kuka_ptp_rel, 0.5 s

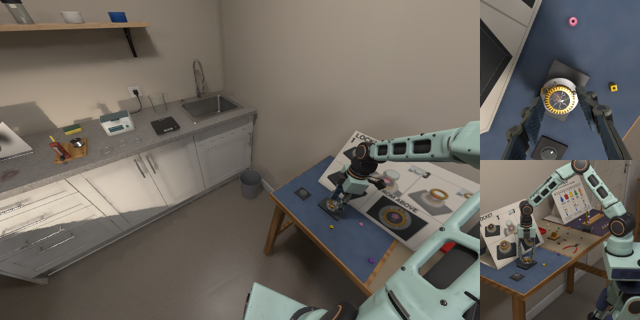R joints 37 40 36 103 -31 47 -84, 516 -87 59, 0 0 -100, -99 -13 0, 53. Torso joints 405. Base. Camera -2 165 666, 69 27 -67, 36 -93 0

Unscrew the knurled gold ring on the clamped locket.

PTP_REL {A1 -10.02, A2 -3.55, A3 -13.92, A4 0.19, A5 12.41, A6 -3.39, A7 47.69}
